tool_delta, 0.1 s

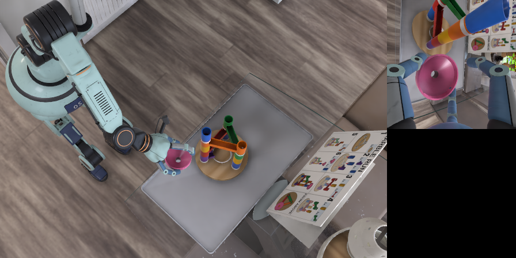R -30 1305 465, 71 70 -1, 34 -36 -87, 87, tips 0 -60 146, 36 21 146, -45 28 147. Camera 2277, 0 92 39, 100 -1 0

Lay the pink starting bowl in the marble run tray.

R466483531501501499485t500506500i500500500m507490499
